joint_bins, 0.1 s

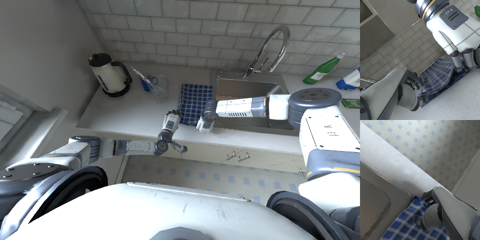R joints 76 26 -119 92 66 -55 -99, 436 -103 943, 69 -2 -72, -72 1 -69, 22, tips 15 28 124, 22 65 126, 3 66 126, -13 64 122, -28 67 110. L joints 28 34 -91 92 -60 -60 116, 435 54 945, 63 -13 -76, -74 16 -65, 22, tips 15 -28 124, 22 -66 126, 4 -64 125, -14 -66 122, -28 -69 110. Torso joints 773. Head 7 61. Camera 105 8 1546, 47 6 -88, 12 -99 0

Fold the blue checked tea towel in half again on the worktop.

129 128 128 129 128 127 128 77 128 129 128 128 127 128 128 128 128 128 128 128 128 128 128 128 128 128 129 129 128 127 78 128 127 128 128 128 128 128 129 128 128 128 128 128 128 128 128 128 128
